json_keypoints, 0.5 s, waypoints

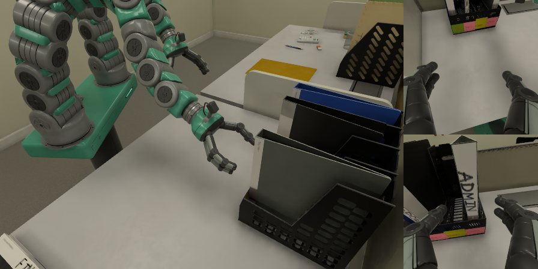R 674 -414 223, 77 -50 -39, -56 -83 -4, 88, tips 0 -53 146, 12 52 147, -12 52 147. L 497 -49 251, 49 -48 -73, -71 -70 -2, 119, tips 0 69 146, 12 -68 147, -12 -68 147. Camera 644 -844 645, -12 76 -64, 99 10 -6
{"right": {"points": [580.9, -353.9, 270.2, 703.8, -369.3, 225.6, 643.4, -459.0, 221.3], "thumb": [0.0, -53.4, 145.6], "index": [11.5, 51.8, 147.0], "middle": [-11.5, 52.1, 146.5]}, "left": {"points": [438.0, 8.8, 338.2, 447.0, -97.2, 249.2, 546.6, 0.1, 252.2], "thumb": [0.0, 68.5, 145.5], "index": [11.5, -67.9, 146.6], "middle": [-11.5, -67.8, 146.7]}}

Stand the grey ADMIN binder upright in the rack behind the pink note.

{"right": {"points": [565.1, -344.3, 344.3, 663.7, -343.1, 256.8, 601.9, -433.1, 254.1], "thumb": [0.0, -54.2, 145.6], "index": [11.5, 53.4, 147.0], "middle": [-11.5, 52.3, 146.5]}, "left": {"points": [438.0, 9.4, 338.0, 446.9, -96.7, 248.9, 546.8, 1.1, 252.0], "thumb": [0.0, 68.8, 145.5], "index": [11.5, -68.3, 146.7], "middle": [-11.5, -68.3, 146.7]}}
